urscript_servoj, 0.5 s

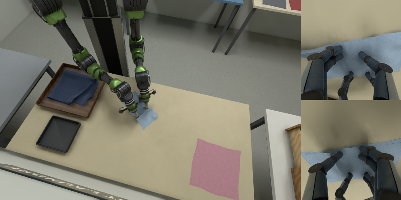R joints -44 18 84 -7 -63 -164, 489 168 18, -3 4 -100, -86 -51 1, 38, tips 0 -29 146, 12 28 147, -12 25 147. L joints 3 -15 122 -6 -68 -164, 429 240 18, 2 -8 -100, 95 30 -1, 37, tips 0 27 145, 12 -28 146, -12 -26 146. Torso joints 607. Base. Camera 922 214 1016, -46 7 -88, 9 100 3
servoj([-0.7682, 0.3159, 1.4718, -0.1241, -1.1069, -2.8704]) # right
rq_move(178) # right
set_thumb([0.000, -0.029, 0.146]) # right
set_index([0.012, 0.028, 0.147]) # right
set_middle([-0.012, 0.025, 0.147]) # right
servoj([0.0592, -0.2614, 2.1281, -0.0994, -1.1802, -2.8637]) # left
rq_move(180) # left
set_thumb([0.000, 0.027, 0.145]) # left
set_index([0.012, -0.028, 0.146]) # left
set_middle([-0.012, -0.026, 0.146]) # left
set_torso([0.607])
set_base([0.000, 0.000, 0.0000])

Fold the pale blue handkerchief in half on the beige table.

servoj([-0.7641, 0.3334, 1.4331, -0.1223, -1.0866, -2.8722]) # right
rq_move(204) # right
set_thumb([0.000, -0.021, 0.145]) # right
set_index([0.012, 0.022, 0.147]) # right
set_middle([-0.012, 0.019, 0.146]) # right
servoj([0.0673, -0.2427, 2.1021, -0.0927, -1.1729, -2.8698]) # left
rq_move(232) # left
set_thumb([0.000, 0.009, 0.140]) # left
set_index([0.012, -0.015, 0.144]) # left
set_middle([-0.012, -0.011, 0.143]) # left
set_base([0.000, 0.000, 0.0002])
